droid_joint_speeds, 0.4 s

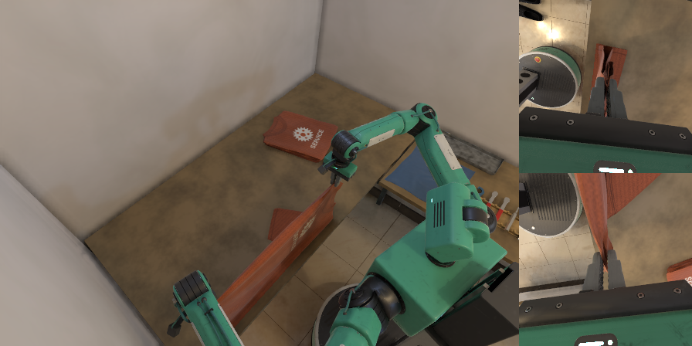R joints 108 21 -81 106 -70 99 -14, 464 -8 270, 1 0 -100, 98 22 1, 7. L joints 39 122 -34 108 116 -91 -78, 330 619 259, 0 -1 -100, 98 22 0, 5. Torso joints 530. Base. Camera 10 610 1242, 53 -33 -78, -56 -83 -3

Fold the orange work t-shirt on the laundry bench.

[0.01, 0.01, 0.01, 0.03, 0.02, 0.01, 0.02, 0.93, 0.04, 0.03, -0.02, 0.02, 0.02, -0.01, -0.01, 0.98, 0.000, 0.000, 0.000, 0.000]
